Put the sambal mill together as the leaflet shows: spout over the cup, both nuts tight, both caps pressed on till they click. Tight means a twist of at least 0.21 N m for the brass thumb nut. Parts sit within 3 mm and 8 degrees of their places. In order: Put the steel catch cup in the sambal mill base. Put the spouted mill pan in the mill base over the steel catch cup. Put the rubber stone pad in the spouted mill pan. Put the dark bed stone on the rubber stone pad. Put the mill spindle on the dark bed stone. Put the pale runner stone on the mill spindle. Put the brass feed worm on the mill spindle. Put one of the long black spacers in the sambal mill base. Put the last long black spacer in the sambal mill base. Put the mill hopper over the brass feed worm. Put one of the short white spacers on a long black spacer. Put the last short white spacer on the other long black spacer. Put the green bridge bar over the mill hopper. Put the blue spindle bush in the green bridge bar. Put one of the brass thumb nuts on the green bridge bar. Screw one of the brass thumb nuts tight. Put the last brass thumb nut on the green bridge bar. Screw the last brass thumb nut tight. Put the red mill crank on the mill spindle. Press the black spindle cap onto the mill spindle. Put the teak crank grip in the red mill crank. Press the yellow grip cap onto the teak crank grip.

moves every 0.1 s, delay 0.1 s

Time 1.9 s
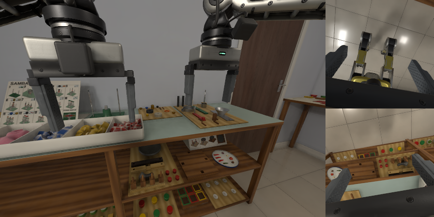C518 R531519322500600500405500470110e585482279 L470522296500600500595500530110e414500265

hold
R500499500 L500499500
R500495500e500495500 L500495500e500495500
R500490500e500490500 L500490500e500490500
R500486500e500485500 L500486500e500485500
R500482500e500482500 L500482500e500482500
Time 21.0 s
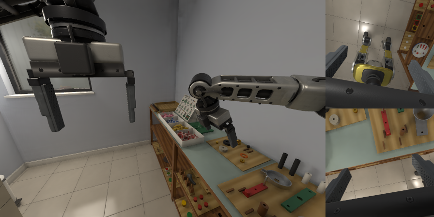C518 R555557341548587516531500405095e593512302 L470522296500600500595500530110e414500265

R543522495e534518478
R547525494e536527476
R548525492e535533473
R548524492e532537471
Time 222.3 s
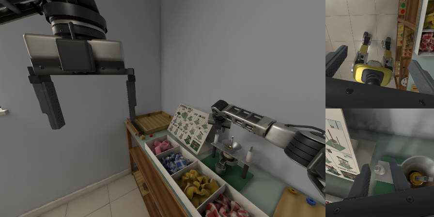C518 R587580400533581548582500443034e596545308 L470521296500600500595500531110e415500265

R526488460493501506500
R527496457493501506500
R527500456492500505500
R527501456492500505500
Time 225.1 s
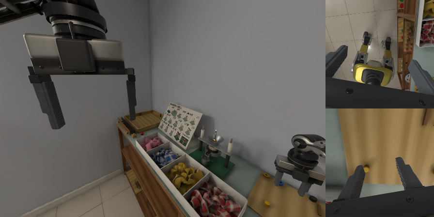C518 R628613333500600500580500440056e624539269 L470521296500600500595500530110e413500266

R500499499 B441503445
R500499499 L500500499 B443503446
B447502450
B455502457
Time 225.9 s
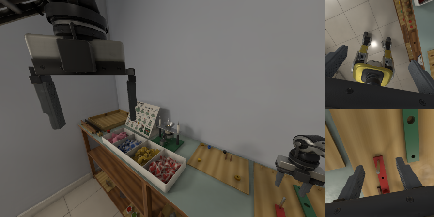C518 R628613333500600500580500440056e625539265 L470521297500600500595500531110e414500266

hold
hold
hold
hold
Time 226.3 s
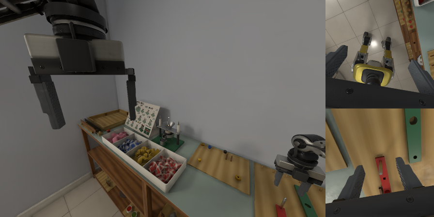C518 R628613334500600500580500440056e625539264 L470521297500600500595500530110e415500266

hold
R512501499
R525503497
R535506496
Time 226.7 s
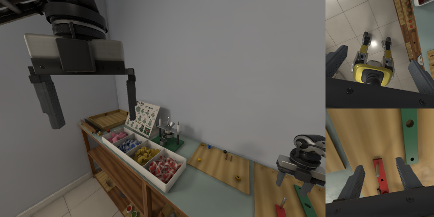C518 R632613333500600500580500440056e626539264 L470521296500600500595500530110e415500265

R540507496500499500500
R537505497
R530503497
R522503498
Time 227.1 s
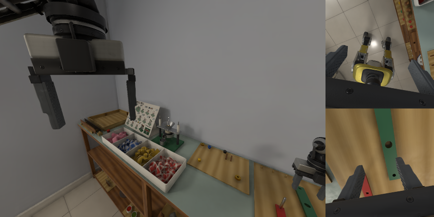C518 R648615332500600500581500441056e625540266 L470521296500600500595500531110e415500265

R515502498
R508501499
hold
hold
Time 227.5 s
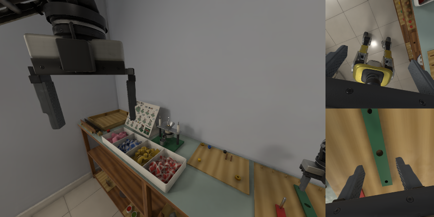C518 R653616331500600500581500441056e624541268 L470521296500600500595500531110e415500265

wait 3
R499500501
R499500502
hold
hold
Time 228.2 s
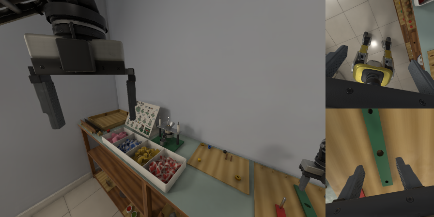C518 R653616332500600500581500441056e624541269 L470521296500600500595500531110e415500265

hold
R500512499
R500525498
R501531499
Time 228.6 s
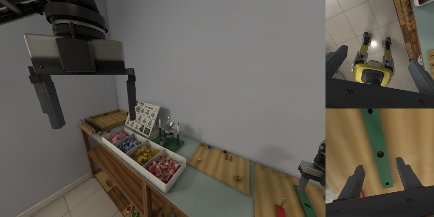C518 R653620331500600500581500441056e624541269 L470521297500600500595500530110e415500266

R501530500500501500500
R500524500
R500517499
R500512499
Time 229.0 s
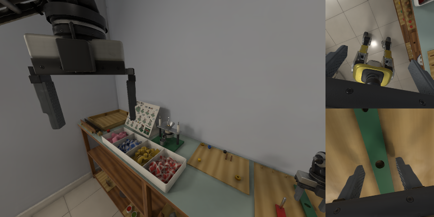C518 R653632331500600500580500440056e622545274 L470521296500600500595500530110e415500265

R500508500
R500504501
R500501500
hold
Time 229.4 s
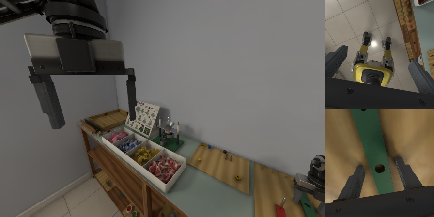C518 R653635331500600500580500440056e621546276 L470521296500600500595500531110e415500265

hold
R500500500500500500460
R500500500500500500460
R500500500500500500460
R500500500500500500490
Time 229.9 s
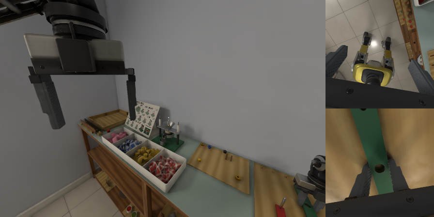C518 R653635331500600500580500440032e621546276 L470521297500600500595500531110e415500265

R500498500500500500490
R500489500500499500490
R499477501501497500500
R494468503501492500500
R487463505500486500500
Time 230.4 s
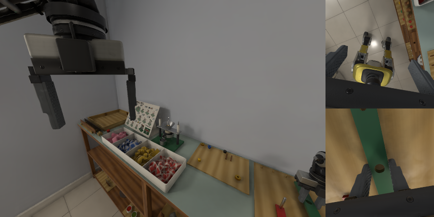C518 R653629331500600500583500444032e622544273 L470521296500600500595500531110e414500265

R479465507500483500500
R473469509500483500500
R469471510500482501500
R467473511500482501500
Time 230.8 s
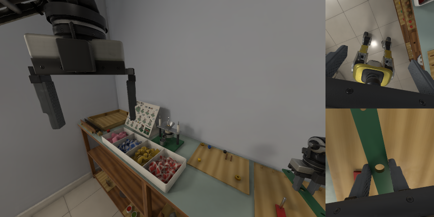C518 R643614335500600500594500467032e624540267 L470521296500600500595500531110e415500265

R466475512500482500500
R466476513500482500500
R465477513500482500500
R465478512500482500500
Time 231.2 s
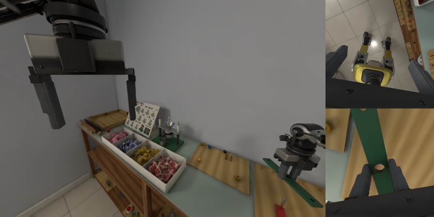C518 R628603340500600500600500494032e624540268 L470521296500600500595500531110e415500265

R465478512500482501500
R465478512500482501500
R465479513500482500500
R464479513500482500500
